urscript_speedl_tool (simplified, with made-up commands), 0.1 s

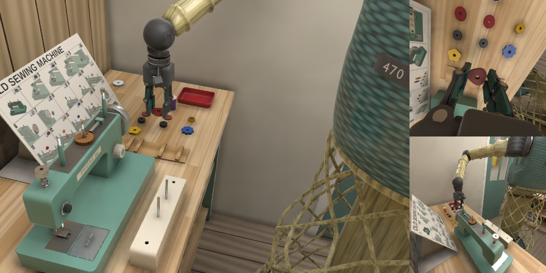R -94 581 956, 0 100 0, 98 0 -22, 38. Base. Camera 694, 5 58 81, 100 -9 0

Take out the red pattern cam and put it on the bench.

speedl(in_tool([0.014, 0.015, 0.122, 0.00, 0.00, 0.00]), a=5)
rq_move(184)
set_base([0.000, 0.000, 0.00])
